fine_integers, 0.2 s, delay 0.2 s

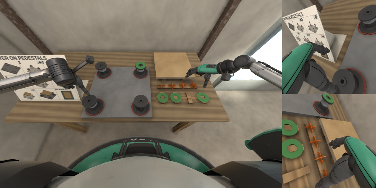R 475 -343 121, 0 0 -100, 71 71 1, 96, tips 15 -12 123, 23 106 124, 6 107 125, -10 40 66, -21 39 60. L 382 312 175, 0 0 -100, -64 -77 0, 96, tips 15 12 123, 24 -104 125, 6 -106 125, -10 -40 66, -22 -40 59. Base. Head 0 55. Camera 96 0 577, 52 0 -85, 0 -100 0
47468,-34263,12124,12051,28987,75,9600,1502,-1204,12299,2335,10620,12394,644,10661,12513,-997,3993,6613,-2100,3867,5982,38225,31234,17544,-29503,10725,-26,9600,1517,1225,12281,2380,-10383,12497,620,-10625,12507,-968,-4017,6588,-2163,-3964,5928,0,0,0,-5,9593

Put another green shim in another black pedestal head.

43875,-40819,10362,12071,29025,37,9565,1496,-1228,12339,2329,10607,12399,639,10648,12553,-1000,3991,6602,-2078,3860,5987,38224,31227,17549,-29496,10722,-23,9600,1531,1174,12280,2400,-10564,12429,612,-10688,12496,-969,-4026,6595,-2152,-3963,5933,8,-10,2,-3,9593
